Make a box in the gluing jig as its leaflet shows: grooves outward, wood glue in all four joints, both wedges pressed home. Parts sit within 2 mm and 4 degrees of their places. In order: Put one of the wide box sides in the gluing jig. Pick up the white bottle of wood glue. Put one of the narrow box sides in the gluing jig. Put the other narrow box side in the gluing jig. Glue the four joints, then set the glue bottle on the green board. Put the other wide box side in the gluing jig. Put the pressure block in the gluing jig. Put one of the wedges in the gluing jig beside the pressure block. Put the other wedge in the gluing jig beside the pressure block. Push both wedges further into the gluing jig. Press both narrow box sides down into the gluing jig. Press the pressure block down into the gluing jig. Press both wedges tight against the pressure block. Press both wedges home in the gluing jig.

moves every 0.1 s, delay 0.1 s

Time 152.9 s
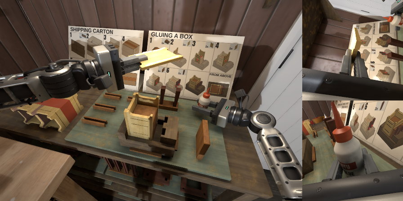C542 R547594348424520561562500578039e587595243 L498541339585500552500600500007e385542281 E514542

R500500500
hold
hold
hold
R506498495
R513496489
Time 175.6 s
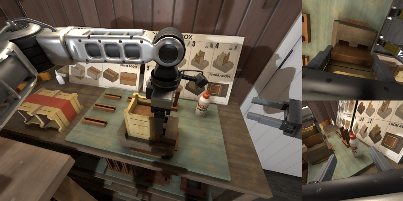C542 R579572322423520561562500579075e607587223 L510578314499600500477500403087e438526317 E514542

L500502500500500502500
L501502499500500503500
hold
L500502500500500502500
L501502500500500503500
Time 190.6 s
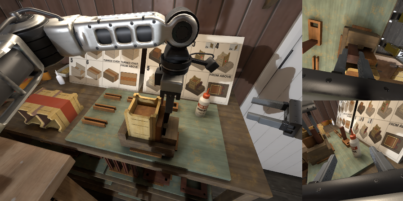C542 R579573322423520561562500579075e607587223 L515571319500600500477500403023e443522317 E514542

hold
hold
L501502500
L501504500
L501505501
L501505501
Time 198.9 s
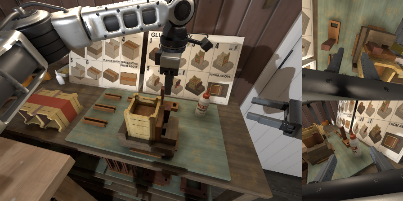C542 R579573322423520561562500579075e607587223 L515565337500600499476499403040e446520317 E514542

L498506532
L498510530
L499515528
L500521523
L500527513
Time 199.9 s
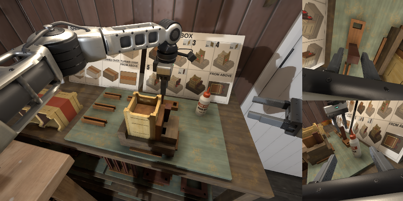C542 R579571322423520561562500579075e607585223 L514582355500600500477500403040e453527318 E514542

Re499496499
hold
hold
hold
hold
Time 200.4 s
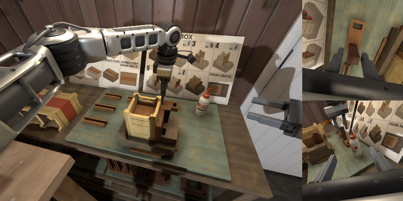C542 R579572322423520561562500579075e607586223 L514583355500600500477500403040e453528318 E514542

L500500500500500500460
L500500499
hold
L500500499
hold
hold
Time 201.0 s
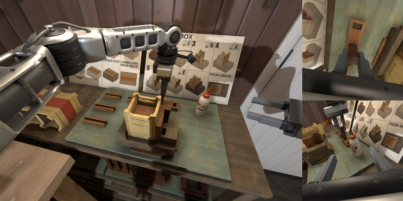C542 R579572322423520561562500579075e607586222 L514583355500600500477500403023e452528318 E514542

hold
L500494500
L500488500
L500481500
L500477500
L501475498
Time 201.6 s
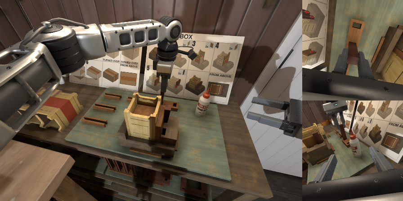C542 R579572322423520561562500579075e607586222 L514579355500600500477500403023e452526318 E514542

L503476494
L506478490
L508481486
L510484483500501500500
L510487481
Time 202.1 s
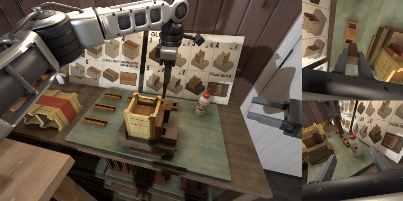C542 R579572322423520561562500579075e607586222 L517566351500600500477500403023e453520317 E514542

L509490479
L509493477
L509495476
L508496476
L507496476
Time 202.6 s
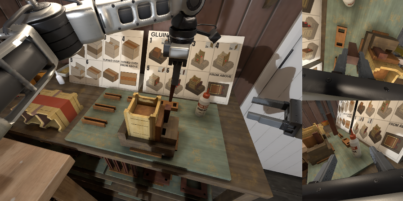C542 R579572322423520561562500579075e607586222 L522561339500600500477500403023e454518316 E514542

L506497475
L505499475
L503500475
L499500475e495496500
L496500475
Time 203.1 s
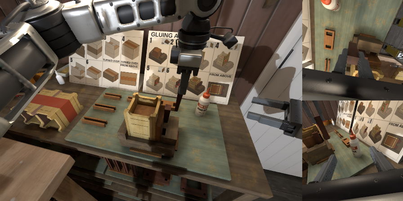C542 R579572322423520561562500579075e607586222 L525560326500600500477500403023e454517316 E514542

L494500475
L493500475
L491500477
L489500479
L484501484
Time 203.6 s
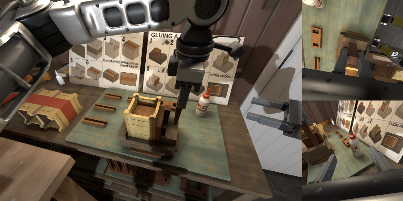C542 R579573322423520561562500579075e607587222 L522561312500600500477500403023e450516316 E514542

L480502490
L482504496
L488505499e487500499
L494504500
hold
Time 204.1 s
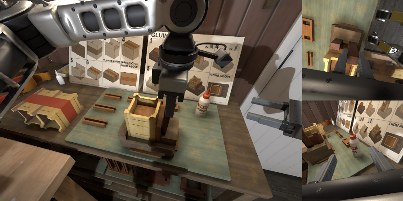C542 R579573322423520561562500579075e607587222 L513562307500600500477500403023e442517316 E514542

L500500500
hold
hold
L500502500
L500504500
L500506500
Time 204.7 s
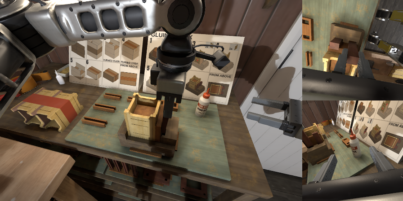C542 R579572322423520561562500579075e607586222 L513563307500600500476500403023e441517316 E514542

L500507500
L500508500
L500510500
L500511500
L499511500
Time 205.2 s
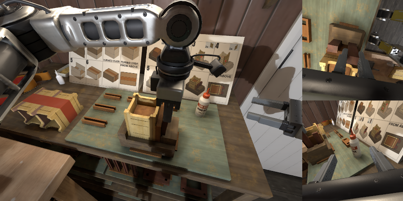C542 R579573322423520561562500579075e607586222 L513568307500600500476500403023e441519316 E514542

L499511500
L500510500
L500509500
L500508500
L500507500
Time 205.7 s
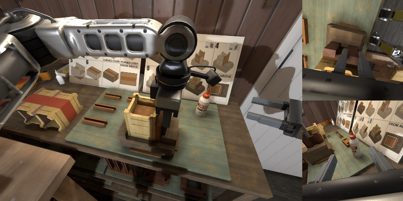C542 R579573322423520561562500579075e607586222 L512573307500600500477500403023e441522317 E514542

L500507500
L500508500
L501509500
L501508500
hold
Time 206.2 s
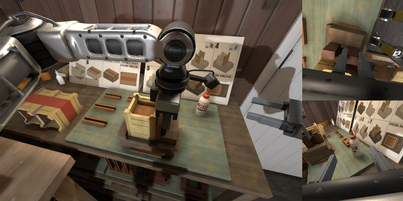C542 R579572322423520561562500579075e607586223 L513575307500600500477500403023e441523317 E514542

hold
L500508500
L500509500
L501509500
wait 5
L501506500
L501504500
L501502500
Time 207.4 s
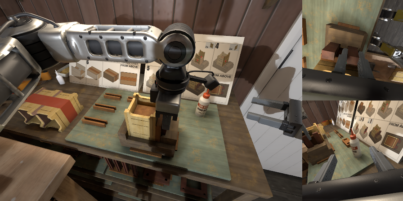C542 R579572322423520561562500579075e607586223 L512575307500600500477500403023e441524317 E514542

L501500500
hold
L501500500500500500500
hold
hold
L501500500500500500515
L501500500500500500508
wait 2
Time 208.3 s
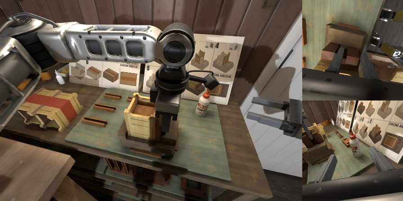C542 R579572322423520561562500579075e607586222 L512575307500600500477500403031e441524317 E514542

L500498500
L500496500
L500492500
L500489500
L500488501
